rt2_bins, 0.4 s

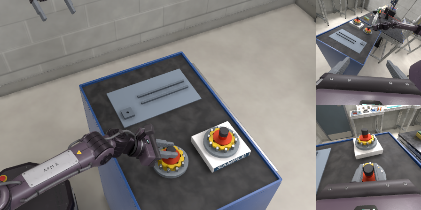R 634 -391 78, 84 -5 -55, -6 -100 0, 29. L 410 161 270, 24 -81 -54, -87 -43 26, 110. Base. Camera 375 -960 1055, 22 60 -77, 94 -34 1

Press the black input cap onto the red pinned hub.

0 128 128 124 128 128 128 128 128 128 128 128 128 128 0 128 128 128
